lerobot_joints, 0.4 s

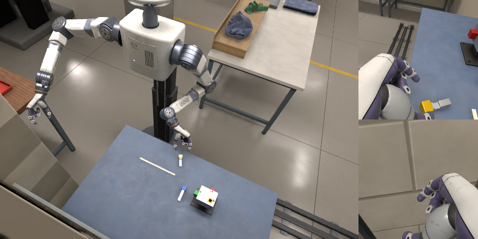R joints 3 76 -27 100 53 -12 71, 549 -403 198, 36 57 -74, 90 -43 11, 37, tips 14 11 124, 15 82 125, 6 43 74, -10 40 66, -21 39 60. L joints -33 13 -18 123 127 90 -28, 296 326 74, 64 25 -72, 39 -92 3, 37, tips 15 -11 124, 15 -82 125, 6 -44 74, -10 -40 66, -22 -39 59. Torso joints 910. Base. Camera 899 510 1224, -55 -20 -81, -43 90 6
{"right_j1.pos": 2.7, "right_j2.pos": 75.9, "right_j3.pos": -27.2, "right_j4.pos": 100.4, "right_j5.pos": 52.5, "right_j6.pos": -11.9, "right_j7.pos": 71.1, "right_grip.pos": 38, "right_thumb_x.pos": 14.5, "right_thumb_y.pos": 11.1, "right_thumb_z.pos": 124.1, "right_index_x.pos": 14.8, "right_index_y.pos": 82.5, "right_index_z.pos": 125.2, "right_middle_x.pos": 6.4, "right_middle_y.pos": 43.5, "right_middle_z.pos": 74.1, "right_ring_x.pos": -10.0, "right_ring_y.pos": 39.9, "right_ring_z.pos": 65.9, "right_little_x.pos": -21.0, "right_little_y.pos": 39.2, "right_little_z.pos": 59.9, "left_j1.pos": -32.8, "left_j2.pos": 13.0, "left_j3.pos": -17.8, "left_j4.pos": 122.8, "left_j5.pos": 127.3, "left_j6.pos": 90.2, "left_j7.pos": -28.0, "left_grip.pos": 38, "left_thumb_x.pos": 15.1, "left_thumb_y.pos": -11.1, "left_thumb_z.pos": 124.3, "left_index_x.pos": 15.4, "left_index_y.pos": -82.2, "left_index_z.pos": 125.3, "left_middle_x.pos": 6.0, "left_middle_y.pos": -43.7, "left_middle_z.pos": 74.2, "left_ring_x.pos": -10.0, "left_ring_y.pos": -40.2, "left_ring_z.pos": 66.3, "left_little_x.pos": -21.6, "left_little_y.pos": -39.2, "left_little_z.pos": 59.4, "t1.pos": 909.7, "forward.pos": 0.0, "left.pos": 0.0, "turn_left.pos": 0.0}

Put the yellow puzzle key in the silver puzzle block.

{"right_j1.pos": 2.8, "right_j2.pos": 75.8, "right_j3.pos": -27.3, "right_j4.pos": 100.4, "right_j5.pos": 52.5, "right_j6.pos": -11.8, "right_j7.pos": 71.1, "right_grip.pos": 39, "right_thumb_x.pos": 14.5, "right_thumb_y.pos": 11.2, "right_thumb_z.pos": 124.1, "right_index_x.pos": 14.8, "right_index_y.pos": 82.8, "right_index_z.pos": 125.4, "right_middle_x.pos": 6.4, "right_middle_y.pos": 43.7, "right_middle_z.pos": 73.6, "right_ring_x.pos": -10.1, "right_ring_y.pos": 39.8, "right_ring_z.pos": 65.8, "right_little_x.pos": -20.6, "right_little_y.pos": 39.3, "right_little_z.pos": 60.0, "left_j1.pos": -30.7, "left_j2.pos": 11.8, "left_j3.pos": -18.6, "left_j4.pos": 123.1, "left_j5.pos": 129.5, "left_j6.pos": 95.4, "left_j7.pos": -33.8, "left_grip.pos": 39, "left_thumb_x.pos": 15.1, "left_thumb_y.pos": -10.5, "left_thumb_z.pos": 124.3, "left_index_x.pos": 15.4, "left_index_y.pos": -82.4, "left_index_z.pos": 125.2, "left_middle_x.pos": 6.0, "left_middle_y.pos": -43.7, "left_middle_z.pos": 74.3, "left_ring_x.pos": -10.3, "left_ring_y.pos": -40.4, "left_ring_z.pos": 65.4, "left_little_x.pos": -20.9, "left_little_y.pos": -38.7, "left_little_z.pos": 58.6, "t1.pos": 910.2, "forward.pos": 0.0, "left.pos": 0.2, "turn_left.pos": 0.0}
